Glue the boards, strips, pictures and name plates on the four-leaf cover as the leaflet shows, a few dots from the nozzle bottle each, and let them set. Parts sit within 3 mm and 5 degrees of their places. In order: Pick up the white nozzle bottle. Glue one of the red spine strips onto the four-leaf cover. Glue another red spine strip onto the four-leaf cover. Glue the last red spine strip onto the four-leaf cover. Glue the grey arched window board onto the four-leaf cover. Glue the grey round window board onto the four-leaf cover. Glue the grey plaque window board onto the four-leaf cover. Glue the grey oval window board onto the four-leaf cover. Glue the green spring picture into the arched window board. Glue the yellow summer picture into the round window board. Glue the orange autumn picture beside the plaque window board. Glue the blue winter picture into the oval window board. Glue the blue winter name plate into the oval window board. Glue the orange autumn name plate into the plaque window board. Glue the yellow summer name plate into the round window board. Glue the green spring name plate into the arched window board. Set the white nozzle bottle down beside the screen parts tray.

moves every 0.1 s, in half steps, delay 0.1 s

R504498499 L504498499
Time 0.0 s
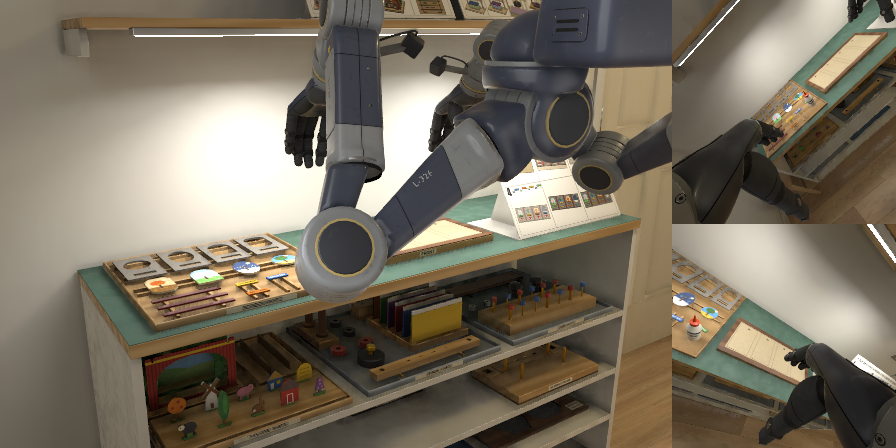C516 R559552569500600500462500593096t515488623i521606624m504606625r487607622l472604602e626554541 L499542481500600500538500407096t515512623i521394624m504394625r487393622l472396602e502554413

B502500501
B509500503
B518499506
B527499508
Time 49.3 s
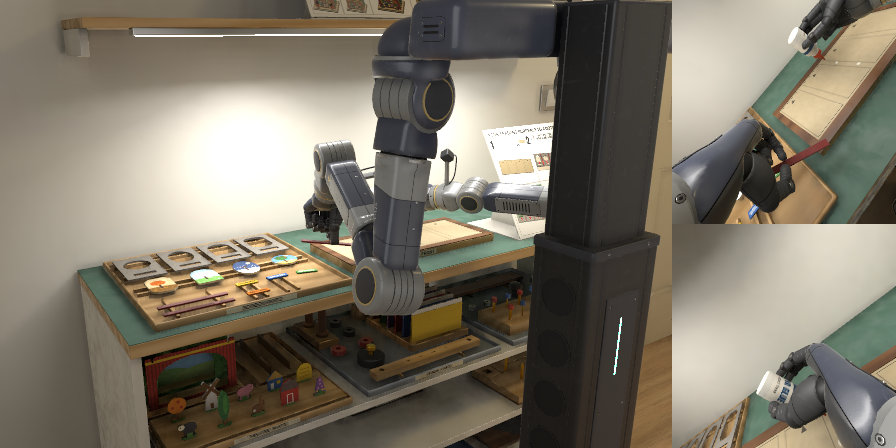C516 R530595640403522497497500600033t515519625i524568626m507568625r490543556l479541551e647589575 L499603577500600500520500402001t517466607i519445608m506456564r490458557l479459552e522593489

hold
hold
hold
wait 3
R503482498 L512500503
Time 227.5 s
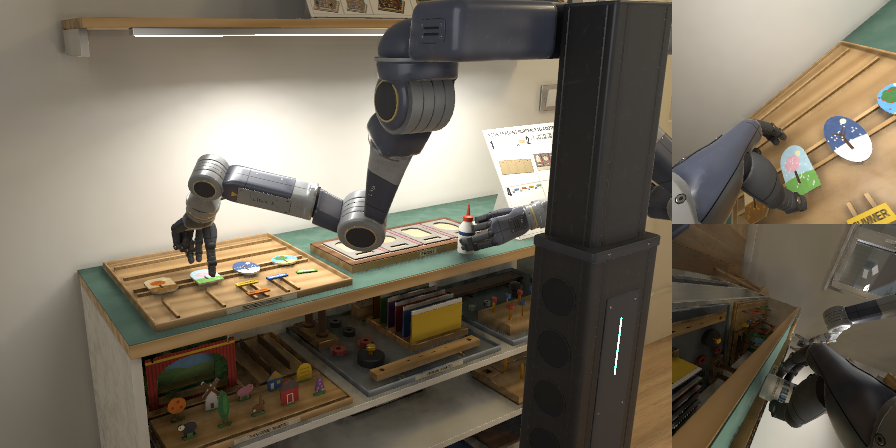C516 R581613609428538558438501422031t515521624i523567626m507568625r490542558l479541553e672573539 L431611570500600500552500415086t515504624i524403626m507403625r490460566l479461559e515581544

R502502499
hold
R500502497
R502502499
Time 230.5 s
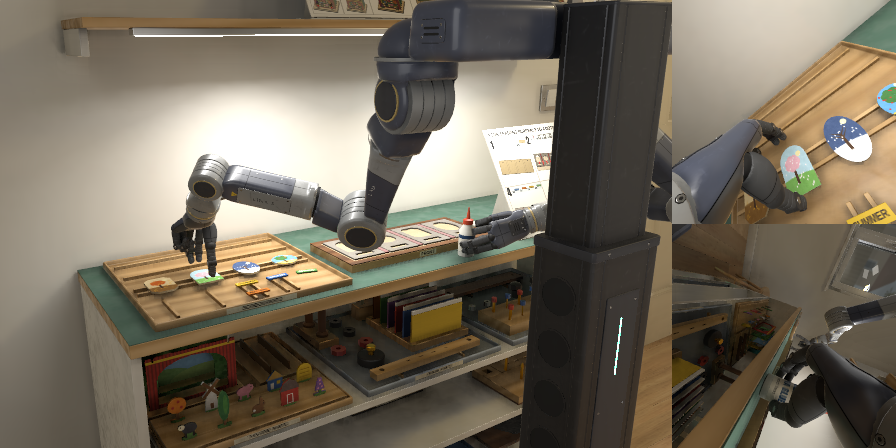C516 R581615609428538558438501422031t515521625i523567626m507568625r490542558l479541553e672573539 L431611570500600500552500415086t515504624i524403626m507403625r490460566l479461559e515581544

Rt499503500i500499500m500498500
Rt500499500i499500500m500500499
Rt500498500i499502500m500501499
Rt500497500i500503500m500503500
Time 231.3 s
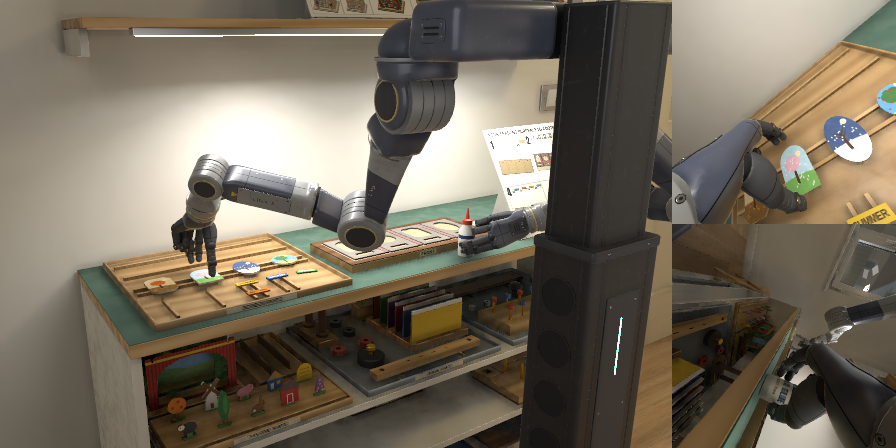C516 R581614609428538558438501422046t515514625i523575626m507575625r490542559l479541554e672573539 L431611570500600500552500415086t515504624i524403626m507403625r490460566l479461559e515581544

Rr499500503l500500503
Rl500500502
Rr500500502
Rt500501500r500500502
Rl500499501
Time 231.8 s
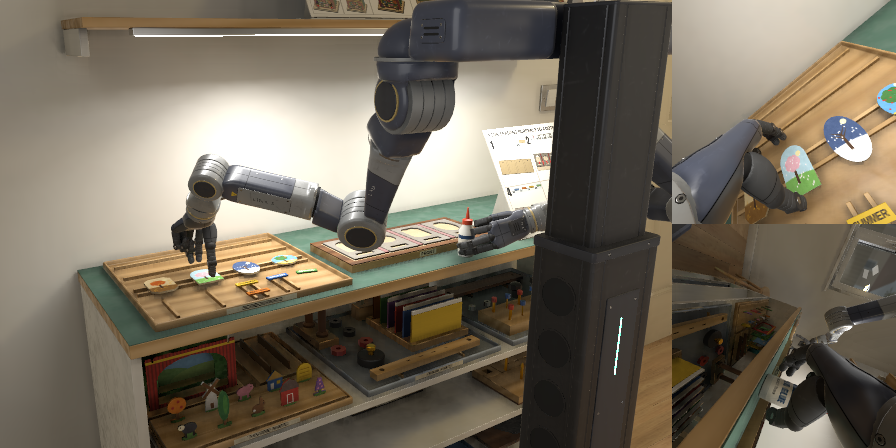C516 R581614609428538558438501422055t515512625i523582626m507582625r490542564l478540558e672573539 L431611570500600500552500415086t515504624i524403626m507403625r490460566l479461559e515581544

Rr500499501
Rr500499501
Rl501500501
R500500497501500502500r500499501l501500501
R499500498504500505500
R500502500506500508500
R502502499508500511500
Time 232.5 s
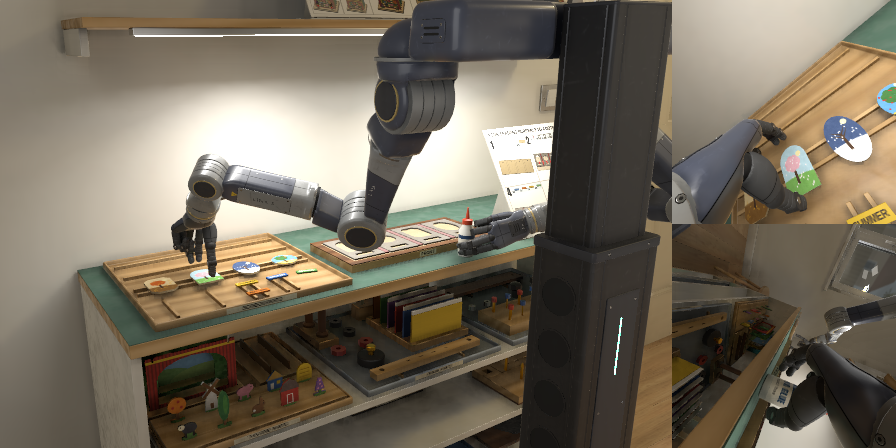C516 R581614609427535558438501422055t515512625i523582626m507582625r490540566l479539560e671574538 L431611570500600500552500415086t515504624i524403626m507403625r490460566l479461559e515581544

R502502499511500514500
R502502499514500515500
R499502498514500515500
R499502498512500516500
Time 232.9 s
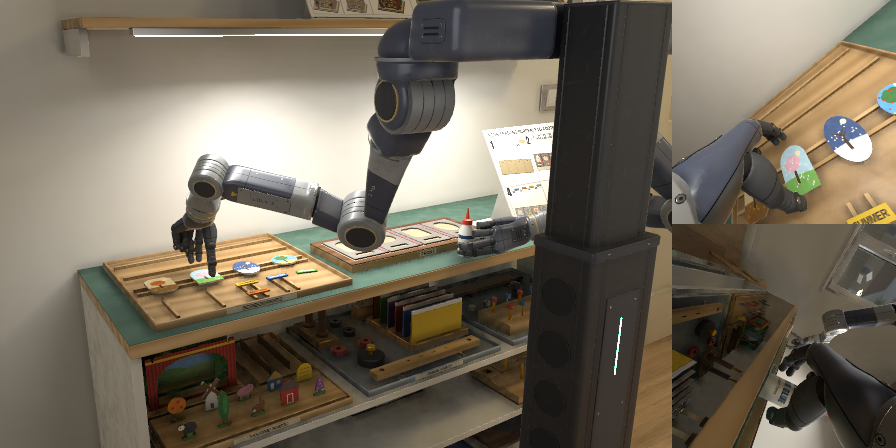C516 R581615609424522561438501422055t515512625i523582626m507582625r490540566l479539560e667576535 L431611570500600500552500415086t515504624i524403626m507403625r490460566l479461559e515581544

R500502500511500514500
R499502498510500513500
R500502497508500511500
R502500499506500508500
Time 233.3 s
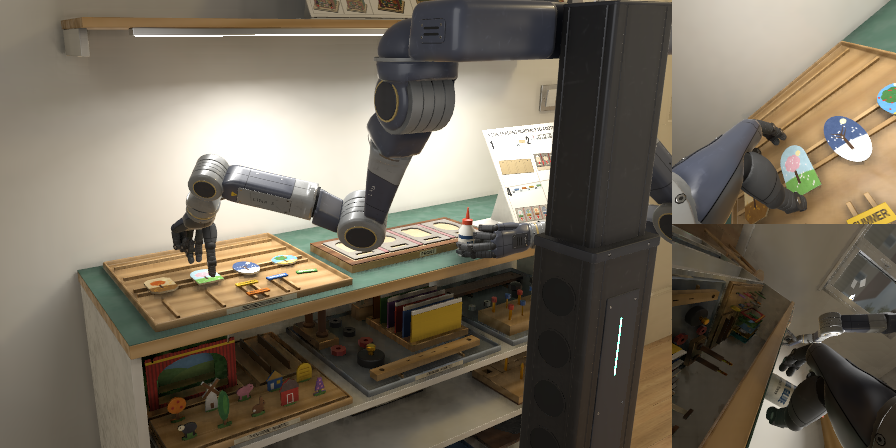C516 R580615609422511562437500422055t515512625i523582626m507582625r490540566l479539560e664578534 L431611570500600500552500415086t515504624i524403626m507403625r490460566l479461559e515581544

R500500500504500505500
hold
R502500499
hold
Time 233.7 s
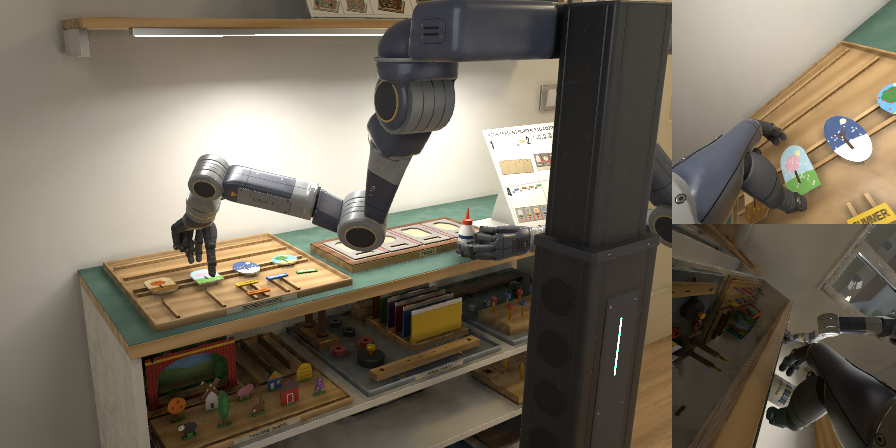C516 R580615609422505562438500422055t515512625i523582626m507582625r490540566l479539560e662579534 L431611570500600500552500415086t515504624i524403626m507403625r490460566l479461559e515581544

hold
Rm500499500
R500500500t500501500
R498498501t500506499i500498499m500497499r500500498l500500499
R497498502t500501500i500500499m500499500r500500501l500499500
R496498501t500505500i500498500m500497500r500500499l500500499
Rt500501500i500497500r500500501l500500501
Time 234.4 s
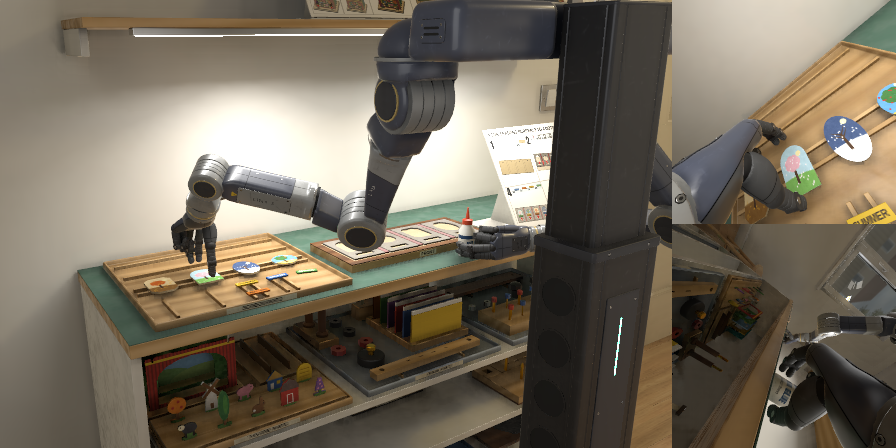C516 R579615610422506562438500422050t515515624i523581625m507580625r490540566l479539559e662579535 L431611570500600500552500415086t515504624i524403626m507403625r490460566l479461559e515581544

Rt500504500i500498500m500499500l500501500
R502498499t500499500i500498500l500500501
Rt500499500
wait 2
Rt500505500i500495500m500495500
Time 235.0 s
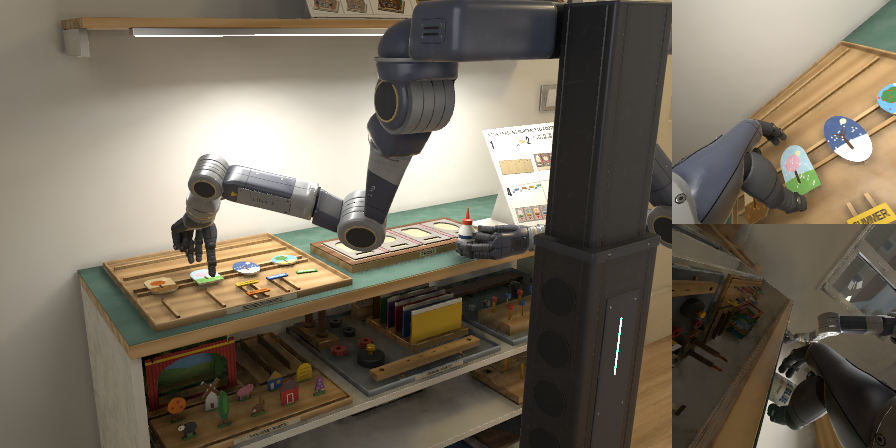C516 R579614610422506562438500422047t515516624i523578625m507578625r490540566l479539560e662579535 L431611570500600500552500415086t515504624i524403626m507403625r490460566l479461559e515581544

hold
Ri500495500
Rt500504500i500495500m500495500
Rt500504500i500495500m500495500
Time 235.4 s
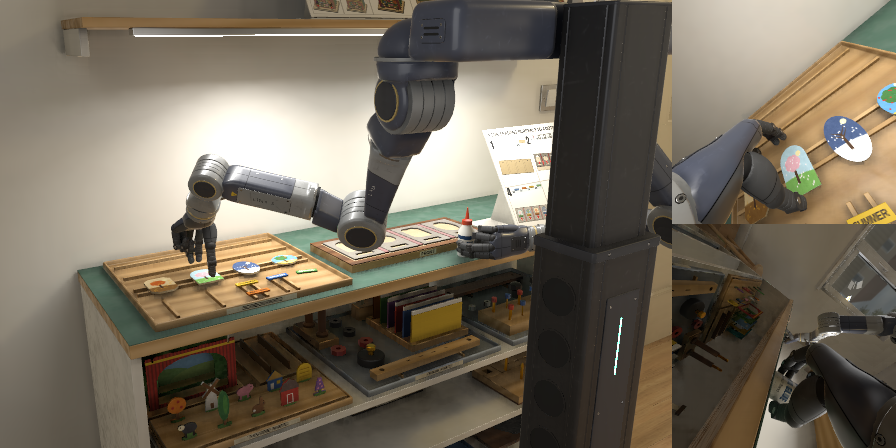C516 R579614610422506562438500422037t515520625i523572625m507573625r490540566l479539560e662579535 L431611570500600500552500415086t515504624i524403626m507403625r490460566l479461559e515581544

Rt500504500i500495500m500495500
Rt500502500i500499500m499500500
Rt500507498i500498499m500499499r500500499l500500498
Rt501509498m500498499r500500497
Rt501509498i500496499m500496499l501500497
